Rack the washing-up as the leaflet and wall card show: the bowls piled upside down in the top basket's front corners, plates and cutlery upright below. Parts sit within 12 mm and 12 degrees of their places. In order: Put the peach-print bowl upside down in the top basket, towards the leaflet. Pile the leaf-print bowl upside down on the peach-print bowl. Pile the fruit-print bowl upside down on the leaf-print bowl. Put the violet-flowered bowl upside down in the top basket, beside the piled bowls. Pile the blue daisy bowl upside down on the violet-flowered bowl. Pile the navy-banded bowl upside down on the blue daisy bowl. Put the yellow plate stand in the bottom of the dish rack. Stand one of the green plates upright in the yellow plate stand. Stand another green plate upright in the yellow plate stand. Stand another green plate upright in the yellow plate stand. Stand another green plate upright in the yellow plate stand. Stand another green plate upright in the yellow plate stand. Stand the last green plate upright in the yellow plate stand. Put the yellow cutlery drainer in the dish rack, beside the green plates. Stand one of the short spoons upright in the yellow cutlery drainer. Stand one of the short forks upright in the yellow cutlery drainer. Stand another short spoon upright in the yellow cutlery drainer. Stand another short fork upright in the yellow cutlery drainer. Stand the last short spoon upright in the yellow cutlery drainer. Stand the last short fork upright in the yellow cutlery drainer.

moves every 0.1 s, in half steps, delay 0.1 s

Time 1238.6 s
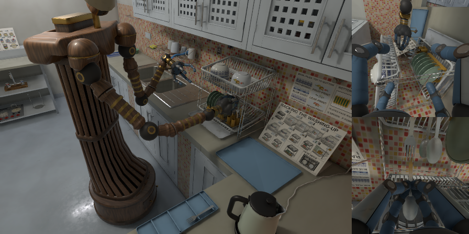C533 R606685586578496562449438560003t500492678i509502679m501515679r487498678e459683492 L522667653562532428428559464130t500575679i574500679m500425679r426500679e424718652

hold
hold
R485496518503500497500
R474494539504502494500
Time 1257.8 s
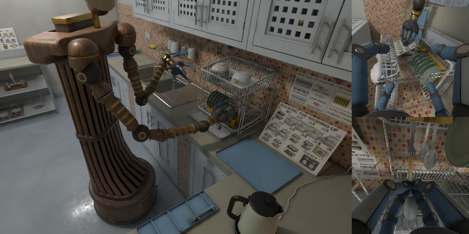C533 R600694580579479557444436553003t500492678i508502679m501515679r487498678e444699509 L521667653562532428428559464130t500575679i574500679m500425679r426500679e424718652

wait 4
R495498498
hold
R497498499
hold
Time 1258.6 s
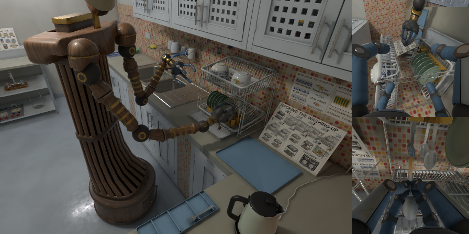C533 R600694580579479557444436553003t500492678i508502679m501515679r487498678e444699509 L521667653562532428428559464130t500575679i574500679m500425679r426500679e424718652

hold
R494498496
R492498496
R491498499
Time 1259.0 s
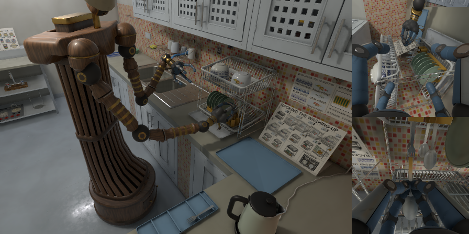C533 R599694579579479557444436553003t500492678i508502679m501515679r487498678e443700509 L522667653562532428428559464130t500575679i574500679m500425679r426500679e424718652

R492496503
R493498505
R493498505
R495498504
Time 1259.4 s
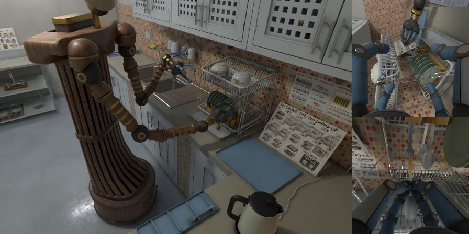C533 R598694581579479557445436553003t500492678i508502679m501515679r487498678e443700509 L522667653562532428428559464130t500575679i574500679m500425679r426500679e424718652

R499496503
hold
hold
R499498498
hold
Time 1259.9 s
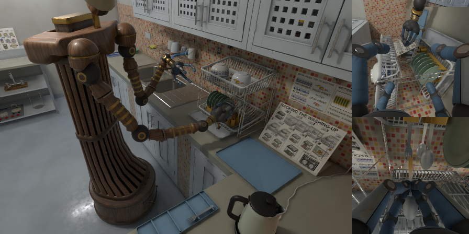C533 R598694581579479557444436553003t500492678i508502679m501515679r487498678e443700510 L522667653562532428428559464130t500575679i574500679m500425679r426500679e424718652

R499496498
hold
R498498501
hold
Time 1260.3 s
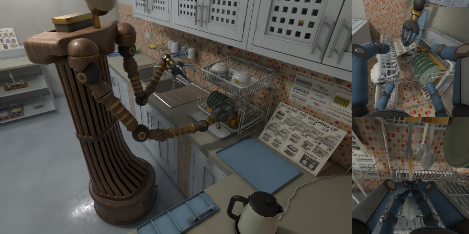C533 R599694581579479557444436553003t500492678i508502679m501515679r487498678e444700510 L521667653562532428428559464130t500575679i574500679m500425679r426500679e424718652

R499498498
hold
hold
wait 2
R490498497
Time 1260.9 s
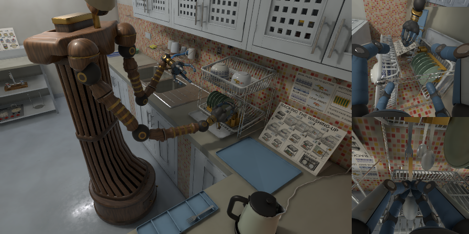C533 R599694581579479557444436553003t500492678i508502679m501515679r487498678e444700510 L522667653562532428428559464130t500575679i574500679m500425679r426500679e424718652

R483498494
R473498484497498499500
R464498477497496497500
R459502475496496495500
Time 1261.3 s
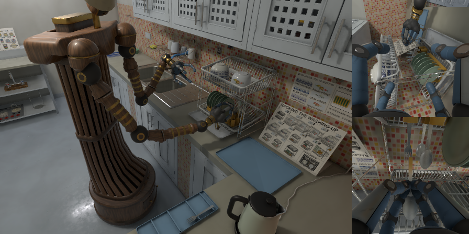C533 R595694579579479558444437554003t500492678i508502679m501515679r487498678e439702506 L522667653562532428428559464130t500575679i574500679m500425679r426500679e424717652

R458504479496496495500
R463504498497496497500
R468504522
R472502536
